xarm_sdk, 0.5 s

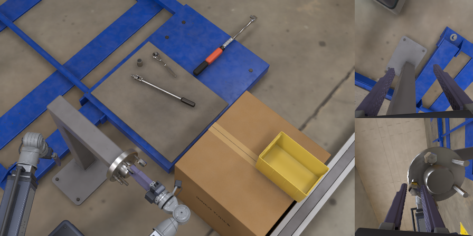R 553 53 668, 1 100 0, -27 0 -96, 28. L 386 412 429, 0 0 -100, -58 81 0, 80. Camera 238 -427 2318, 32 28 -91, 67 -74 1
right.set_servo_cartesian([552.8, 53.3, 668.0, -89.8, 15.5, -0.2])
right.set_gripper_position(294)
left.set_servo_cartesian([386.0, 412.3, 429.1, 179.9, 0.0, -144.3])
left.set_gripper_position(850)

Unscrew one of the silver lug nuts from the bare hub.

right.set_servo_cartesian([552.8, 53.5, 668.3, -90.6, 82.0, -1.0])
left.set_servo_cartesian([386.1, 412.1, 428.8, 179.9, 0.0, -144.3])
